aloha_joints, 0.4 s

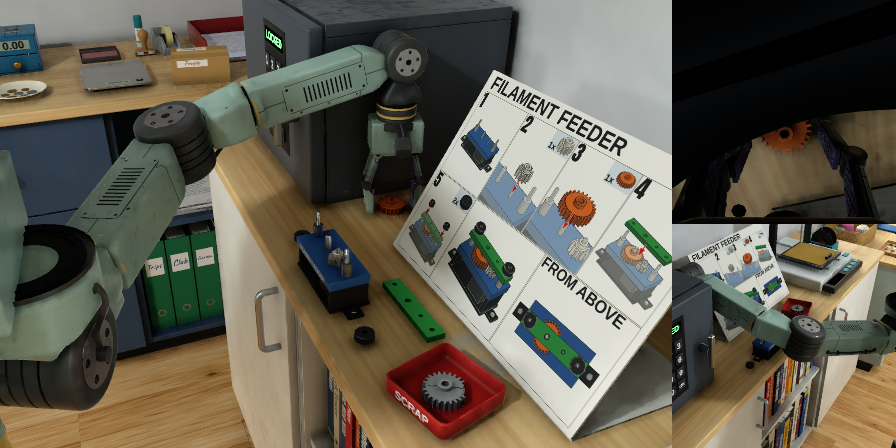R joints -67 101 82 64 84 102 105, 748 351 880, 0 0 -100, 97 -23 0, 66. Torso joints 557. Base. Camera 340 -564 1405, 27 82 -50, 95 -32 0
[-1.162, 1.758, 1.425, 1.119, 1.462, 1.785, 1.825, 0.55, 0.557, 0.000, 0.000, 0.000]

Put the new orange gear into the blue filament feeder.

[-1.162, 1.758, 1.425, 1.117, 1.462, 1.786, 1.826, 0.36, 0.557, 0.000, 0.000, 0.000]
